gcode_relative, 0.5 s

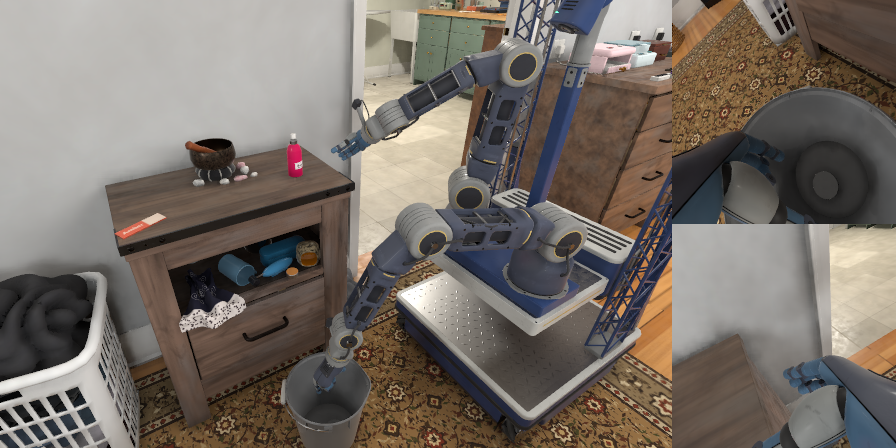R 495 -404 766, 76 -40 -52, -63 -67 -40, 81, tips 13 -10 103, 18 89 104, 3 90 105, -11 90 102. L 732 -51 253, -37 -16 -92, -92 -7 38, 52, tips 12 5 105, 13 -83 105, 5 -37 62, -8 -34 55. Camera 1071 552 1205, -43 -73 -53, -86 51 0

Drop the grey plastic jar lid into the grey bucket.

T2 G91 G1 X-21.0 Y8.0 Z74.5 A0.0 B0.0 C0.0 S52.2
